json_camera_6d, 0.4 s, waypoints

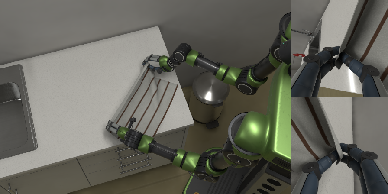R 5 -175 2150, -86 -8 51, -27 -77 -57, 0, tips 0 -3 146, 12 6 148, -12 4 147. L -169 137 2005, -70 -32 63, 53 35 77, 0, tips 0 6 146, 12 -4 148, -12 -2 147. Camera 1951, -1 -43 -90
{"right": {"position": [0.005, -0.175, 2.150], "rotation": [-0.437, 0.630, -0.642, -0.271, -0.773, -0.574], "gripper": 0.000, "thumb": [0.000, -0.003, 0.146], "index": [0.012, 0.006, 0.148], "middle": [-0.012, 0.004, 0.147]}, "left": {"position": [-0.169, 0.137, 2.005], "rotation": [0.468, -0.880, 0.074, 0.533, 0.349, 0.771], "gripper": 0.000, "thumb": [0.000, 0.006, 0.146], "index": [0.012, -0.004, 0.148], "middle": [-0.012, -0.002, 0.147]}}

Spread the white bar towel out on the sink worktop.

{"right": {"position": [-0.047, -0.185, 2.199], "rotation": [-0.459, 0.626, -0.631, -0.322, -0.778, -0.539], "gripper": 0.000, "thumb": [0.000, 0.020, 0.132], "index": [0.012, -0.013, 0.138], "middle": [-0.012, -0.013, 0.138]}, "left": {"position": [-0.221, 0.129, 2.052], "rotation": [0.455, -0.886, 0.090, 0.570, 0.368, 0.734], "gripper": 0.000, "thumb": [0.000, -0.016, 0.133], "index": [0.012, 0.016, 0.138], "middle": [-0.012, 0.016, 0.138]}}
